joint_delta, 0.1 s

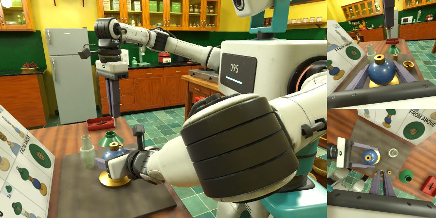R joints 108 29 -94 87 -75 96 26, 491 -129 207, 0 0 -100, 53 -84 0, 11. L joints 91 31 -127 109 -44 -24 -48, 503 -63 77, 47 -81 -34, -86 -50 0, 85. Torso joints 370. Base. Camera 414 558 435, -12 -94 -31, -99 13 -1

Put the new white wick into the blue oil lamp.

R507430511454511507527496 L501499499500502500499491 B500500500
